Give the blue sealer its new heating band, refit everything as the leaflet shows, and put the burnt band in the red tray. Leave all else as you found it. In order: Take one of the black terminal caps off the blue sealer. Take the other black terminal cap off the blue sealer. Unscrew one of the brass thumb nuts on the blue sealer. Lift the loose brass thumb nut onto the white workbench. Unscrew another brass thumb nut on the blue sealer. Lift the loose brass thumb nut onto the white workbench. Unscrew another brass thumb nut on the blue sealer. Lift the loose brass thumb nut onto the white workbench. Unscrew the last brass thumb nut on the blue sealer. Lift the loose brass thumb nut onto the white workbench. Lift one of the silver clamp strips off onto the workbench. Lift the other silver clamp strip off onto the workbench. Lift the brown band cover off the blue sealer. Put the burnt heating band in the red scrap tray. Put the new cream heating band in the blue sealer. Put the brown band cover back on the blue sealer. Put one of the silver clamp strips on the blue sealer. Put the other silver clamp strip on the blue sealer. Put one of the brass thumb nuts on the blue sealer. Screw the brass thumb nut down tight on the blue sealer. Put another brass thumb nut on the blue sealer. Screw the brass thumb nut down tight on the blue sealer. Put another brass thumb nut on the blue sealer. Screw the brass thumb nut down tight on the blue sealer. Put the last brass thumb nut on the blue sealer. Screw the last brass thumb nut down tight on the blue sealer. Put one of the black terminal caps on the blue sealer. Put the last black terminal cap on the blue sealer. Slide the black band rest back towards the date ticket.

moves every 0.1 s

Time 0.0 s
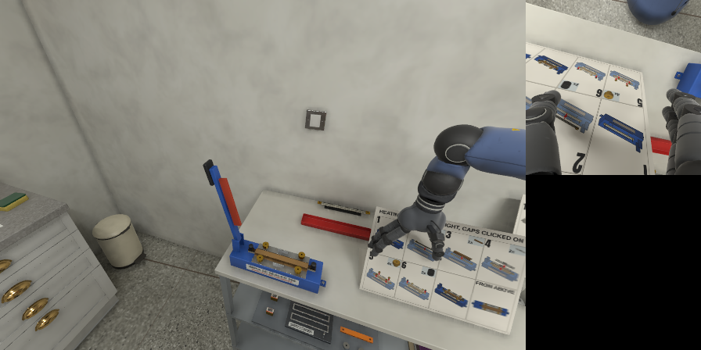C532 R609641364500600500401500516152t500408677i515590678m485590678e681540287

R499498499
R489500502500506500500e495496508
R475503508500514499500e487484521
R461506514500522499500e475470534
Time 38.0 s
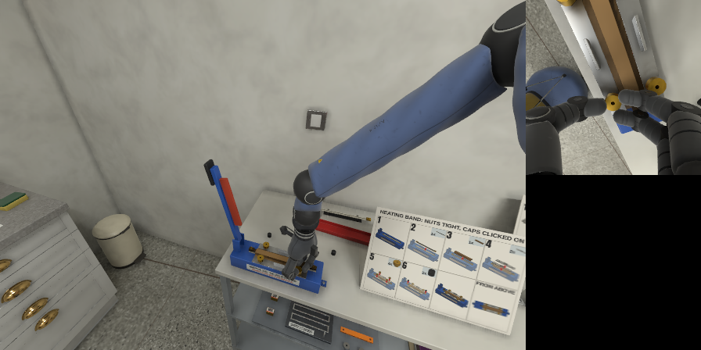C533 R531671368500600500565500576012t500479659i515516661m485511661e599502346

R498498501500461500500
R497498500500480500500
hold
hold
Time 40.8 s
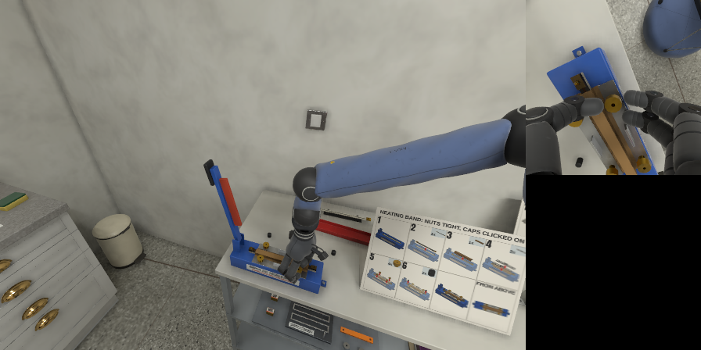C533 R531671368500600500421500439025t500475658i515523660m485523660e625539345

R499498500500543500500e503507499
R499499499500544500500
R499499499500546500500
R499499499500547500500e504512499
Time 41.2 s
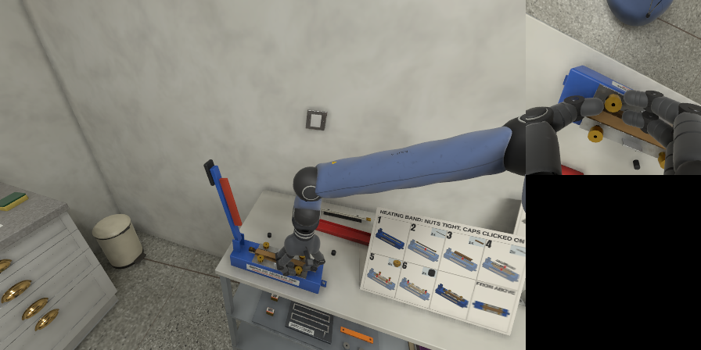C533 R531671368499600500400499504025t500475658i515523660m485523660e627543345

R499499499500547499500
R498499499500546499500
R499500499500546500500e505511498
R499498499501546500500
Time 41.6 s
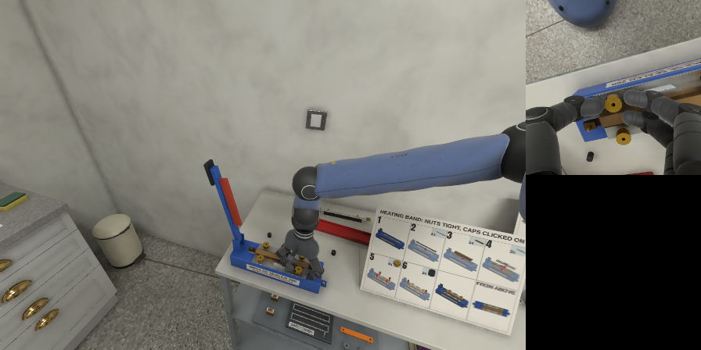C533 R531671368500600500428500569025t500475658i515523660m485523660e628547345

R499498499501547500500
R499499499500544500500e505511498
R499500499500528500500
R499499499500510500500
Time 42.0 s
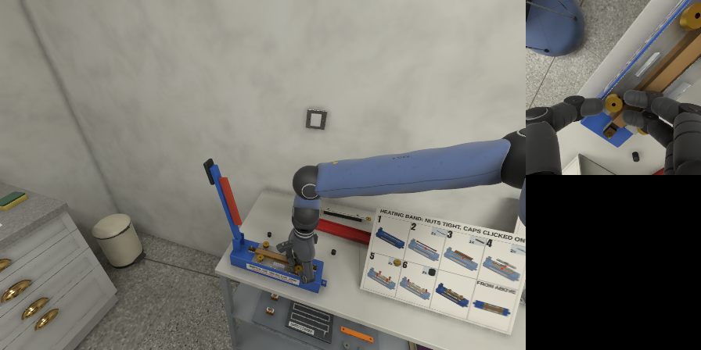C533 R531670368500600500472500596025t500475658i515523660m485523660e629550344

hold
hold
Rt500504500i500497500m500497500
Rt500505500i500495500m500495500
Rt500505500m500495500
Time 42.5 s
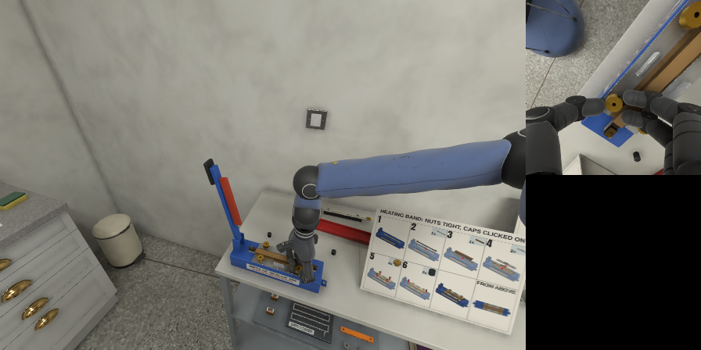C533 R531670368500600500472500596020t500478658i515521660m485521660e629550344

Rt500503500i500495500m500495500
Rt500503500i500495500m500495500
Rt500498500i500495500m500495500
R498499500i500495500m500495500
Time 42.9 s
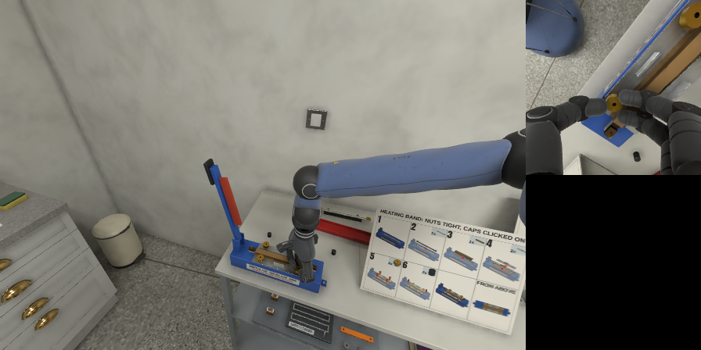C533 R531670368500600500472500596013t500481659i515516660m485516660e629550344

Rt500500499i500499499m500499499
Rt500504498i500498498m500498498
Rt500508497i500497497m500496497
R499499499500498500500t500506498i500497498m500497498
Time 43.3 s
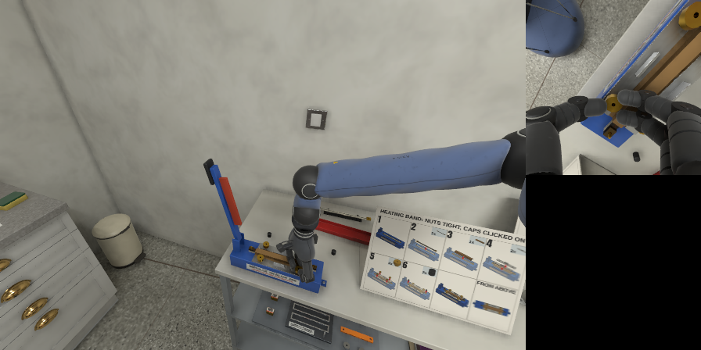C533 R531670368500600500472500596012t500480658i515515660m485515660e629550344

R499499499500482500500t500505498m500496498
R499499499500464500500e499492500
R499499499500455500500
R499499499500453499500t500506497i500496497m500495497
